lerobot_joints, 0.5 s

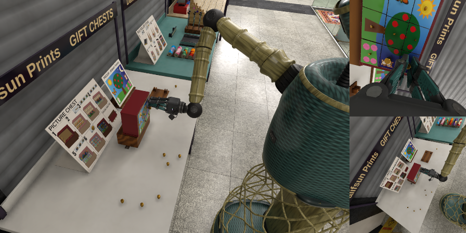R joints 114 50 22 130 -21 93 47, 706 -355 203, 97 -22 1, -1 0 100, 9. Torso joints 704. Base. Camera 621 647 987, -3 -75 -66, -100 0 5
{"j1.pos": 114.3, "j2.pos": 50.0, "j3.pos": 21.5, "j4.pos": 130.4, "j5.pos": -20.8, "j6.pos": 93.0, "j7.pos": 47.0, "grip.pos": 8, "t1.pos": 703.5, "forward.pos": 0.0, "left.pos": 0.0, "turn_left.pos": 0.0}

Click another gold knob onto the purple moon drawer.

{"j1.pos": 114.4, "j2.pos": 49.8, "j3.pos": 21.7, "j4.pos": 129.7, "j5.pos": -20.5, "j6.pos": 92.3, "j7.pos": 47.2, "grip.pos": 0, "t1.pos": 703.6, "forward.pos": 0.0, "left.pos": 0.0, "turn_left.pos": 0.0}
